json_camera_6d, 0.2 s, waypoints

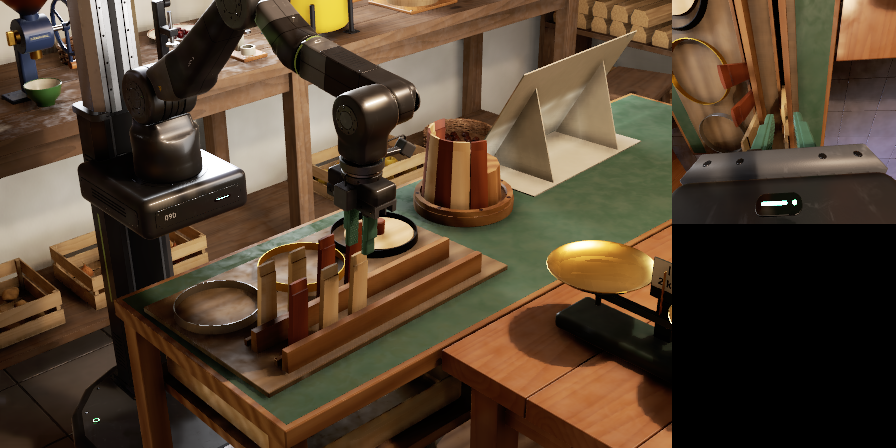R 38 29 1620, -1 86 50, 67 38 -64, 27. Base. Camera 936, -4 -89 -45
{"arm": {"position": [0.038, 0.029, 1.620], "rotation": [0.745, -0.326, 0.581, 0.667, 0.382, -0.640], "gripper": 0.027}, "base": [0.000, 0.000, 0.000]}

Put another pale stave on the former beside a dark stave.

{"arm": {"position": [0.037, 0.045, 1.630], "rotation": [0.746, -0.322, 0.583, 0.666, 0.393, -0.634], "gripper": 0.027}, "base": [0.000, 0.000, 0.000]}
